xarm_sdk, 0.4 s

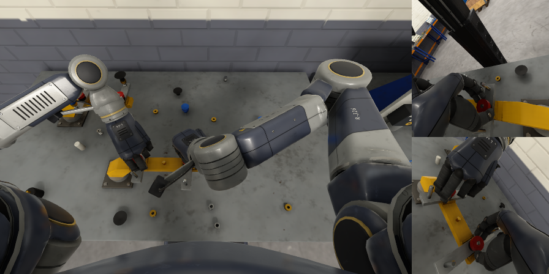R 293 52 135, 1 1 -100, 85 53 1, 23, tips 7 28 123, 24 67 125, 6 66 125, -10 40 62, -21 39 56. L 293 193 134, 0 0 -100, 85 53 0, 24, tips 26 -29 124, 23 -67 125, 6 -68 125, -10 -40 62, -21 -40 55. Base. Head 0 60. Camera 100 1 594, 50 0 -87, 0 -100 0
right.set_servo_cartesian([292.7, 52.5, 134.8, 179.4, -0.2, 122.0])
right.set_gripper_position(207)
right.move_thumb(6.9, 28.4, 123.2)
right.move_index(24.1, 67.0, 125.2)
right.move_middle(6.1, 66.5, 124.8)
right.move_ring(-9.9, 39.9, 61.8)
right.move_little(-21.2, 39.2, 55.9)
left.set_servo_cartesian([292.5, 192.5, 134.3, -179.8, 0.0, 122.2])
left.set_gripper_position(211)
left.move_thumb(25.9, -28.7, 123.7)
left.move_index(23.5, -67.4, 124.9)
left.move_middle(6.2, -67.6, 124.7)
left.move_ring(-10.3, -40.4, 61.7)
left.move_little(-21.4, -39.7, 55.2)
base.move(0.0, 0.0, 0.0)
head.move(0.0, 60.1)

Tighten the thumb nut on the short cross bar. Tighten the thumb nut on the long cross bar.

right.set_servo_cartesian([291.5, 54.8, 134.4, 179.7, 0.0, 122.1])
right.set_gripper_position(314)
right.move_thumb(16.2, 22.0, 124.5)
right.move_index(24.0, 71.7, 125.2)
right.move_middle(6.3, 71.3, 125.3)
right.move_ring(-9.9, 40.4, 65.8)
right.move_little(-20.8, 38.8, 59.3)
left.set_servo_cartesian([293.5, 191.2, 134.5, -180.0, 0.1, 122.4])
left.set_gripper_position(314)
left.move_thumb(14.1, -21.6, 124.2)
left.move_index(23.5, -71.2, 125.0)
left.move_middle(6.2, -71.5, 125.1)
left.move_ring(-10.3, -40.2, 65.3)
left.move_little(-21.5, -39.7, 58.2)
base.move(0.1, 0.0, 0.0)
